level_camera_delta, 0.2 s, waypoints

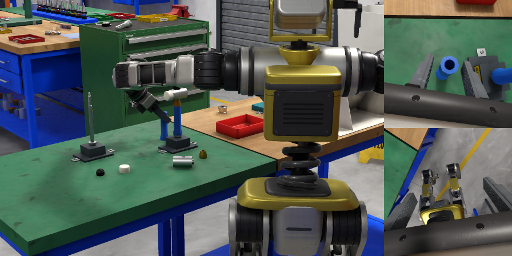R 413 276 1794, 0 100 0, 100 0 -8, 110. L -105 607 2075, 62 73 27, 40 0 -92, 46. Base. Camera 689, 0 30 95, 100 1 0

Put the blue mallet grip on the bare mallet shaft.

R500500500 L501504500500500500500 B500500500
